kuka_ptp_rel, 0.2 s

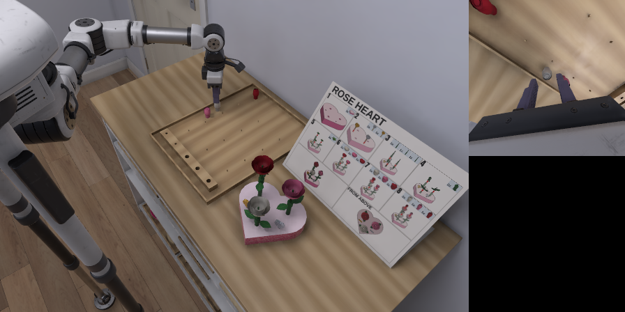R joints -40 87 95 95 93 86 4, 769 -74 75, 0 0 -100, -86 -51 0, 38. Torso joints 690. Base. Camera 3 -637 858, 55 35 -76, 54 -84 0

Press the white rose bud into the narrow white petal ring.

PTP_REL {A1 0.06, A2 -1.08, A3 1.23, A4 -0.14, A5 1.40, A6 -1.39, A7 -0.11}
